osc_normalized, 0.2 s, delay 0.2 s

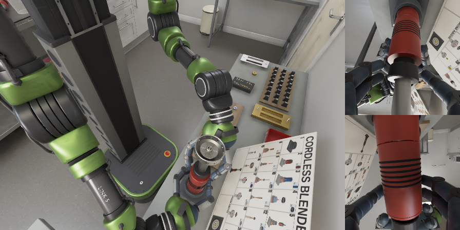R 477 -82 899, -15 98 -13, -99 -15 -1, 53, tips 0 -35 145, 12 35 146, -12 35 146. L 474 -72 956, 5 -63 -77, 99 11 -2, 59, tips 0 39 145, 12 -37 146, -12 -37 146. Base. Camera 521 -265 1434, -38 47 -79, 78 63 0

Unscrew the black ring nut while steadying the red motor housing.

[-0.003, 0.001, -0.001, -0.001, -0.002, 0.021, 0.40, 0.000, 0.000, 0.000, 0.000, 0.000, 0.000, 0.000, 0.000, 0.000, 0.000, 0.000, 0.000, 0.000, -0.003, -0.039, 0.06, 0.000, 0.000, 0.000, 0.000, 0.000, 0.000, 0.000, 0.000, 0.000, 0.000, 0.000, 0.000]
